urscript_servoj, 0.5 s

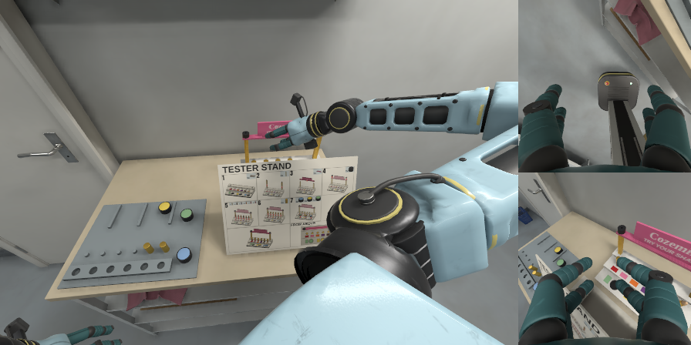R joints 56 134 -75 131 113 -16 85, 388 -491 306, 79 2 -62, -7 -99 -12, 32, tips 19 -24 131, 19 24 131, -19 24 131, -19 -24 131. L joints 49 46 -67 119 -118 96 -24, 383 149 119, 0 0 -100, 0 -100 0, 112, tips 19 66 131, 19 -66 131, -19 -66 131, -19 66 131. Torso joints 813. Base. Head -50 45. Camera 103 -64 666, 45 -55 -70, -77 -64 0
servoj([0.9807, 2.3415, -1.3068, 2.2780, 1.9676, -0.2832, 1.4878]) # right
rq_move(182) # right
set_thumb([0.019, -0.024, 0.131]) # right
set_index([0.019, 0.024, 0.131]) # right
set_middle([-0.019, 0.024, 0.131]) # right
set_ring([-0.019, -0.024, 0.131]) # right
servoj([0.8546, 0.8103, -1.1666, 2.0801, -2.0536, 1.6691, -0.4251]) # left
rq_move(0) # left
set_thumb([0.019, 0.066, 0.131]) # left
set_index([0.019, -0.066, 0.131]) # left
set_middle([-0.019, -0.066, 0.131]) # left
set_ring([-0.019, 0.066, 0.131]) # left
set_torso([0.813])
set_base([0.000, 0.000, 0.0000])
set_head([-0.8796, 0.7778])

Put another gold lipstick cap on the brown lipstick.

servoj([1.2676, 2.2407, -1.3551, 2.4079, 2.0996, -0.4702, 1.1485]) # right
set_thumb([0.019, -0.024, 0.132]) # right
set_ring([-0.019, -0.024, 0.132]) # right
servoj([0.8548, 0.8095, -1.1671, 2.0787, -2.0546, 1.6687, -0.4258]) # left
set_base([0.000, 0.000, -0.0002])
